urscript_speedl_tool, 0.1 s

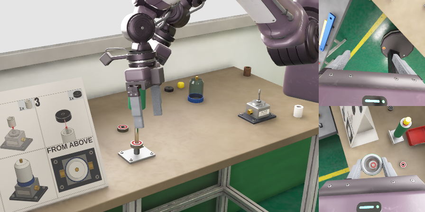R -51 517 1373, -50 85 -19, -35 0 94, 49. L -12 516 1122, 14 97 -21, 35 15 92, 110. Camera 762, 1 40 92, 100 -2 0

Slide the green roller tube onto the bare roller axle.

speedl(in_tool([-0.058, -0.010, 0.095, 0.00, 0.00, 0.00]), a=5) # right
rq_move(164) # right
speedl(in_tool([0.000, 0.000, 0.000, 0.00, 0.00, 0.00]), a=5) # left
rq_move(0) # left
